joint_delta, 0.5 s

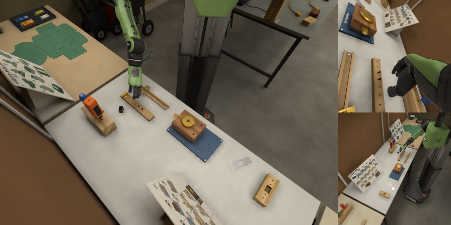R joints -46 48 125 -39 27, 281 -328 121, 9 -25 -96, 97 24 3, 40, tips 15 19 124, 23 74 125, 6 75 125, -10 40 66. Torso joints 913. Base. Camera 827 -103 806, -54 -5 -84, -10 99 1

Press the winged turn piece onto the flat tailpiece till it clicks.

R446578422672406501t500500500i500500500m500500499r500500501 B500500500
